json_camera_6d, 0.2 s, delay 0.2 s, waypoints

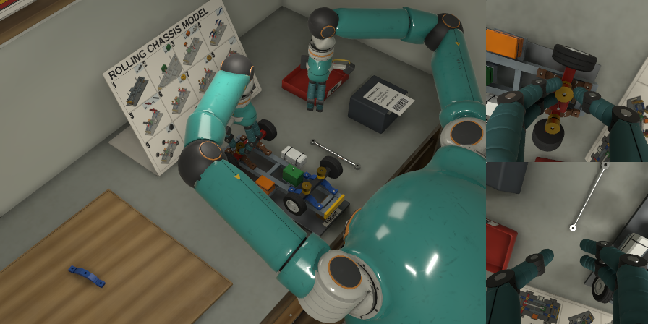R 186 -157 1721, 1 67 74, -19 73 -66, 33, tips 0 -26 145, 12 24 146, -12 24 146. L -10 -42 1658, 1 67 74, -90 -31 29, 15, tips 0 16 145, 12 -14 146, -12 -19 147. Base. Camera 1315, -1 -67 -74
{"right": {"position": [0.186, -0.157, 1.721], "rotation": [0.982, 0.131, -0.137, -0.189, 0.727, -0.660], "gripper": 0.033, "thumb": [0.000, -0.026, 0.145], "index": [0.012, 0.024, 0.146], "middle": [-0.012, 0.024, 0.146]}, "left": {"position": [-0.010, -0.042, 1.658], "rotation": [-0.426, 0.673, -0.605, -0.905, -0.309, 0.293], "gripper": 0.015, "thumb": [0.000, 0.016, 0.145], "index": [0.012, -0.014, 0.146], "middle": [-0.012, -0.019, 0.147]}, "base": [0.000, 0.000, 0.000]}

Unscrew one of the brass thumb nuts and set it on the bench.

{"right": {"position": [0.186, -0.158, 1.721], "rotation": [0.982, 0.131, -0.137, -0.189, 0.727, -0.660], "gripper": 0.032, "thumb": [0.000, -0.025, 0.145], "index": [0.012, 0.024, 0.146], "middle": [-0.012, 0.024, 0.146]}, "left": {"position": [-0.009, -0.042, 1.661], "rotation": [-0.423, 0.673, -0.607, -0.906, -0.305, 0.294], "gripper": 0.020, "thumb": [0.000, 0.018, 0.144], "index": [0.012, -0.017, 0.145], "middle": [-0.012, -0.021, 0.146]}, "base": [0.000, 0.000, 0.000]}
